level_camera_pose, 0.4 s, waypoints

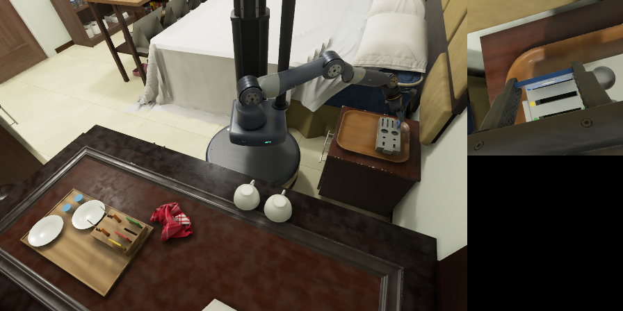R 806 889 988, 53 81 -23, -40 0 -91, 59. Base. Camera 996, -6 75 65, 100 8 0
R701722497553581477460500409059 B500500500

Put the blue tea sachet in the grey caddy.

R701723497553581477460500409055
